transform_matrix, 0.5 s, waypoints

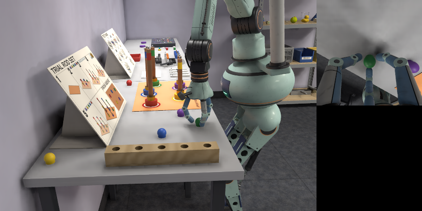R 250 395 20, -1 0 -100, 17 -98 0, 39, tips 0 -28 146, 23 14 146, -24 13 146. Base. Camera 391 1320 433, 1 -94 -35, -100 1 -4
matrix: 0.985 0.173 -0.010 0.250 0.173 -0.985 0.000 0.395 -0.010 -0.002 -1.000 0.020; gripper: 0.039; thumb: 0.000 -0.028 0.146; index: 0.023 0.014 0.146; middle: -0.024 0.013 0.146
base: 0.000 0.000 0.000

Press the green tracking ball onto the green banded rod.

matrix: 0.985 0.173 -0.010 0.250 0.173 -0.985 0.000 0.395 -0.009 -0.002 -1.000 0.020; gripper: 0.009; thumb: 0.000 -0.007 0.140; index: 0.001 0.000 0.136; middle: -0.001 0.000 0.136
